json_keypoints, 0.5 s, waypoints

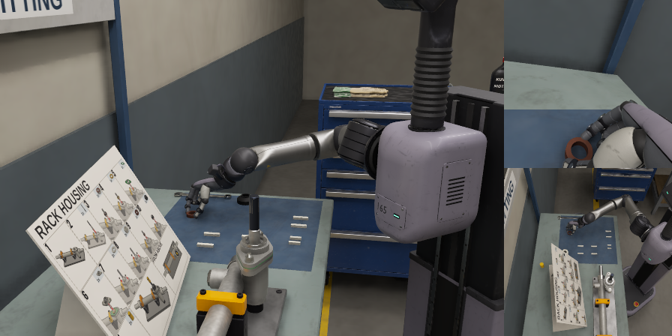R 363 -505 12, 51 14 -85, 27 -96 0, 17, tips 14 17 104, 12 56 105, 6 37 57, -8 34 52. Base. Camera 782 759 572, -41 -86 -31, -90 43 -1
{"arm": {"points": [302.2, -521.7, 114.0, 358.0, -487.2, 11.9, 367.9, -522.4, 12.0], "thumb": [13.6, 17.3, 104.4], "index": [12.4, 56.2, 105.0], "middle": [5.7, 36.8, 57.1], "ring": [-8.1, 33.5, 51.5]}, "base": [0.0, 0.0, 0.000]}

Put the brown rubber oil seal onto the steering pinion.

{"arm": {"points": [302.7, -522.3, 136.1, 360.2, -494.6, 33.9, 366.2, -516.1, 33.9], "thumb": [13.2, 23.8, 103.4], "index": [13.4, 50.9, 104.1], "middle": [5.7, 37.8, 54.2], "ring": [-8.1, 34.5, 48.5]}, "base": [-0.2, 0.0, 0.000]}
